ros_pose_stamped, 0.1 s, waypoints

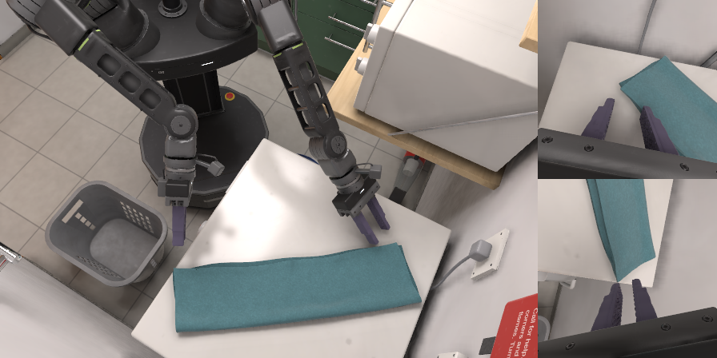R 707 -107 940, 68 -27 -68, 68 -10 72, 18. L 796 356 876, 68 36 -64, 54 -83 11, 41. Camera 1028 3 1810, -42 13 -90, 27 96 1
right_pose: {position: {x: 0.7069, y: -0.1065, z: 0.9401}, orientation: {x: 0.715, y: 0.574, z: 0.199, w: 0.345}}
right_gripper: {position: 0.0179}
left_pose: {position: {x: 0.7964, y: 0.3562, z: 0.8758}, orientation: {x: -0.861, y: -0.279, z: -0.418, w: 0.074}}
left_gripper: {position: 0.0413}

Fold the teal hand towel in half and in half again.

right_pose: {position: {x: 0.7073, y: -0.1068, z: 0.9392}, orientation: {x: 0.714, y: 0.572, z: 0.201, w: 0.350}}
left_pose: {position: {x: 0.8162, y: 0.3715, z: 0.8808}, orientation: {x: -0.862, y: -0.278, z: -0.417, w: 0.079}}
